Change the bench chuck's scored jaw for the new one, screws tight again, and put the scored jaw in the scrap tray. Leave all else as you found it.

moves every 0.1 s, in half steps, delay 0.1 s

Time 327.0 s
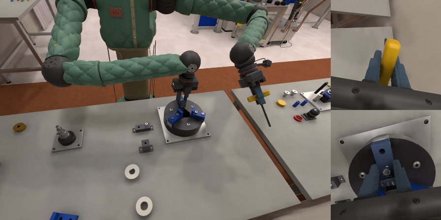C550 R533635381500600500597500522025e407590372 L608605351542560431480433429017e642568502

R499498502500500500500
hold
hold
hold
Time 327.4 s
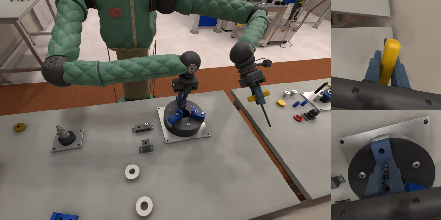C550 R534635381500600500597500522011e407590373 L608605351542560431480433429017e642568502

R496488502
R496474502
R496454502
R496440500
R487442495
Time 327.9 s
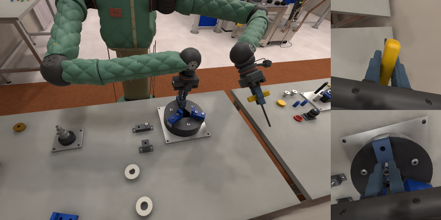C550 R533630381500600500597500522011e407588372 L608605351542560432480433429017e642568502

R472458488
R453480478e465502496
R436502468e446514497
R419518460e432516498
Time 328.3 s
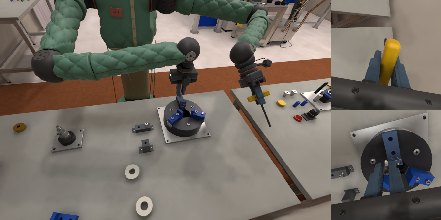C550 R528622378500600500597500522011e402584370 L608605351542560431480433429017e642568502

R410524453e422516499
R407526453
R409526454
R409524454
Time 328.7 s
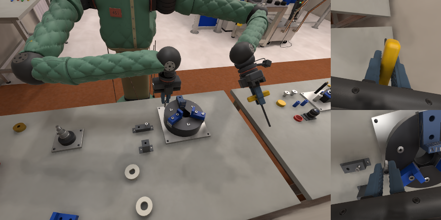C550 R510627368500600500597500522011e384587370 L608605351542560432480433429017e642568502

R408526452
R413526455
R422528460
R439538470
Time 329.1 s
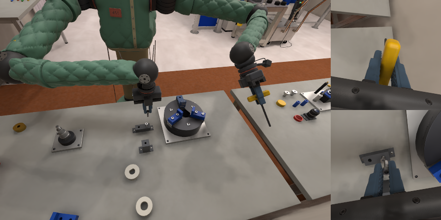C550 R490633357500600500597500522011e365588372 L608605351542560431480433429017e643568502

R462544483
R481538493
R494524499
hold
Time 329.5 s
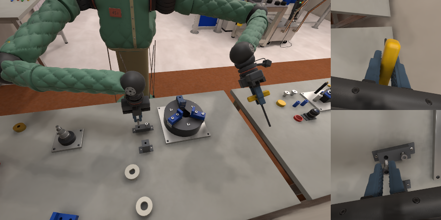C550 R481642352500600500597500522011e356592375 L608605351542560432480433429017e643568502

R498502503
hold
hold
hold
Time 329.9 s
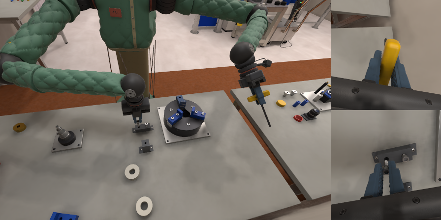C550 R481644352500600500597500522011e356592375 L608605351542560431480433429017e642568502

R499502502
R499506502
R498508503
R498508503
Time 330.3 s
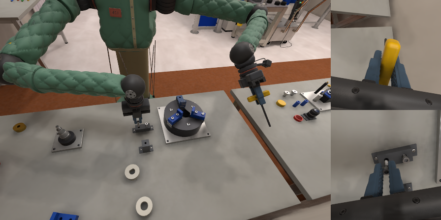C550 R481645353500600500597500522011e356593375 L608605351542560431480433429017e642568502

R499508502
R497508501
R497508501
R497508501
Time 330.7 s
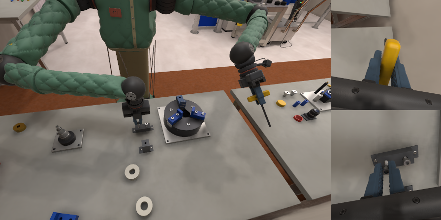C550 R481648353500600500597500522011e356594376 L608605351542560431480433429017e642568502

R499508502
R499508502
R499508502e512516503
R496508502
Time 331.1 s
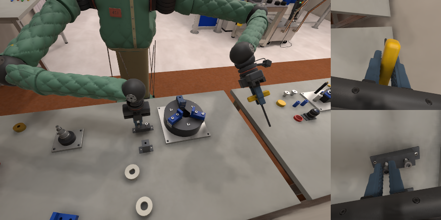C550 R481650352500600500597500522011e356595376 L608605351542560431480433429017e642568502

R496508502
R497504501
R499500502
hold
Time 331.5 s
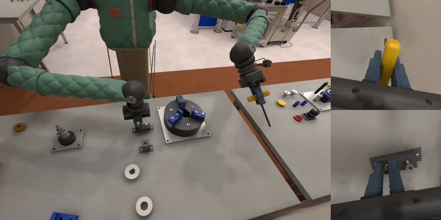C550 R481652353500600500597500522011e356597377 L608605351542560431480433429017e642568502

hold
R497498501500500500514
hold
hold
hold
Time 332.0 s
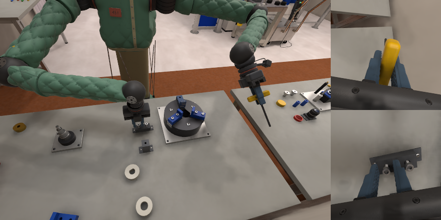C550 R481652353500600500597500522025e357597377 L608605351542560432480433429017e642568502

hold
hold
hold
R499486502
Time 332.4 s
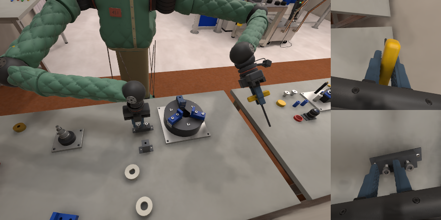C550 R481652353500600500597500522025e357597377 L608605351542560431480433429017e642568502

R499472502
R499452502498504499500
R501432503497514498529
R504408505490534497500
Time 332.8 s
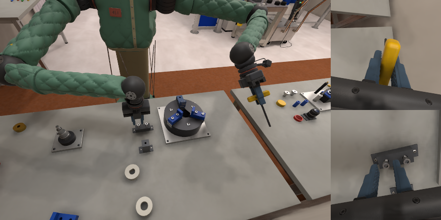C550 R481645352500600499598500520025e356595376 L608605351542560432480433429017e642568502

R506396506487554495500
R509386505483568490500
R511388504482574487500
R513386505482578483500e522476490
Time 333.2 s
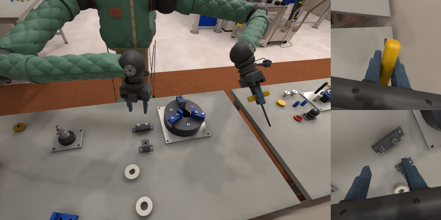C550 R483623353503599488597494478054e357586374 L608605351542560431480433429017e642568502

R516390509482578478500e525470489
R523400516482580476500e530440485
R535412523484580472500e538418483
R550428533484580468500e548432484
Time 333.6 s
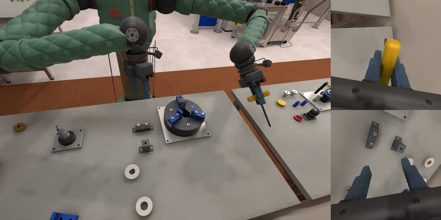C550 R488600355507596471566474429054e360577371 L608605351542560432480433429017e642568502

R558446543485578466500e565470487
R570464552487576462500e587508490
R580480558486574460500e599530492
R585492561487572455500e609544498
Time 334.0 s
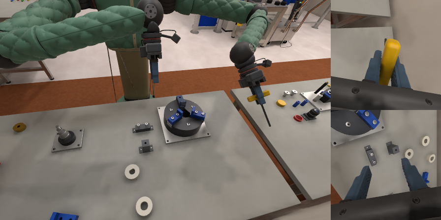C550 R502591365510589456508455411054e373568368 L609605351542560432480433429017e642568502

R584500562487570454500e609542503
R577514558488568452500e595520504
R568526551488564449500e583524508
R556540544489562447500e569508508
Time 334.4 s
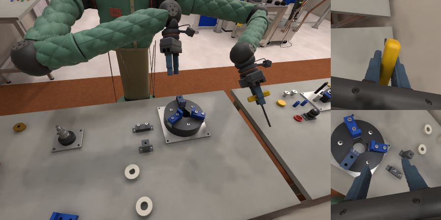C550 R520592376513580442449456427054e395574368 L609605351542560432480433429017e642568502

R548558537491560444500e554500506
R536572525492556442500e539492504
R527588518492554442500e539480504
R517584503494540455500e531468502
